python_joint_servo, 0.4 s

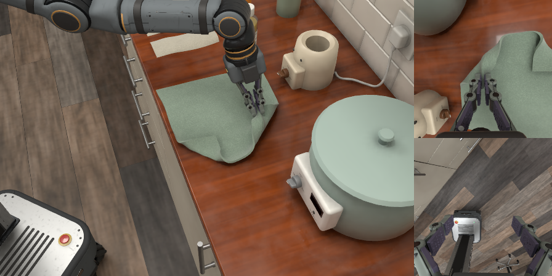R joints 51 0 56 0 -107 0, 641 -216 945, 0 0 -100, 0 -100 0, 106. L joints 61 18 33 17 -79 -66, 716 390 943, 30 -6 -95, -73 -65 -19, 4. Torso joints 750. Camera 916 -246 1707, -28 53 -80, 90 43 -3
right.servo_j([0.890, 0.000, 0.981, 0.000, -1.869, 0.000])
right.gripper.move(0.106)
left.servo_j([1.070, 0.322, 0.571, 0.292, -1.377, -1.148])
left.gripper.move(0.004)
torso.move(0.750)

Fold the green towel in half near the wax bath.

right.servo_j([0.889, 0.000, 0.983, 0.000, -1.870, 0.000])
left.servo_j([1.035, 0.276, 0.559, 0.254, -1.055, -1.272])
left.gripper.move(0.000)
